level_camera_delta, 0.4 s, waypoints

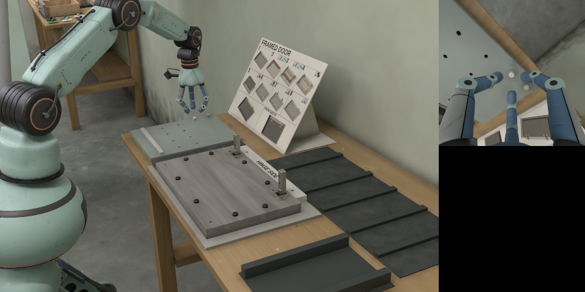R -126 652 1776, 1 100 -1, 79 0 62, 36, tips 0 -26 146, 23 13 146, -23 13 146. Base. Camera 699, -2 41 91, 100 5 0

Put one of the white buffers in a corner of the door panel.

R500508500500500500499t500500499i500500500m500500500 B500500500
